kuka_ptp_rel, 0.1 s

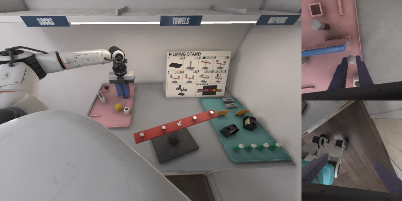R joints 119 65 -90 126 -55 108 65, 281 -264 1108, -17 0 -99, 2 -100 0, 128. L joints 92 80 -98 100 -90 84 -120, 410 463 923, 0 0 -100, 65 -76 0, 24. Torso joints 387. Base. Head 38 45. Camera 134 50 1359, 56 44 -71, 62 -79 0

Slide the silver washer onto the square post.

L: PTP_REL {A1 0.45, A2 0.32, A3 0.44, A4 1.32, A5 0.10, A6 0.86, A7 0.50}
L: GRIP(19.8)
